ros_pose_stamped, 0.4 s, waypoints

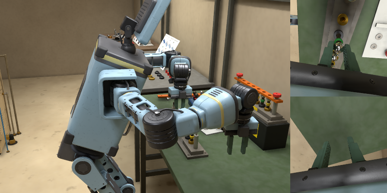R 436 -487 180, 0 1 -100, 100 -6 0, 38. L 354 20 126, 0 0 -100, 99 11 0, 23. Base. Camera -1 -1346 731, 12 93 -36, 99 -13 0
right_pose: {position: {x: 0.4356, y: -0.4866, z: 0.1805}, orientation: {x: -0.727, y: -0.687, z: -0.003, w: 0.002}}
right_gripper: {position: 0.0382}
left_pose: {position: {x: 0.3542, y: 0.0203, z: 0.1256}, orientation: {x: -0.667, y: -0.745, z: -0.002, w: 0.001}}
left_gripper: {position: 0.0228}
base: {forward: 0.0000, left: 0.0000, turn_left: 0.000}

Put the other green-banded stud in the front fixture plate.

right_pose: {position: {x: 0.4355, y: -0.4865, z: 0.1806}, orientation: {x: -0.727, y: -0.687, z: -0.003, w: 0.002}}
left_pose: {position: {x: 0.3538, y: 0.0203, z: 0.0998}, orientation: {x: -0.667, y: -0.745, z: 0.001, w: -0.004}}
left_gripper: {position: 0.0000}
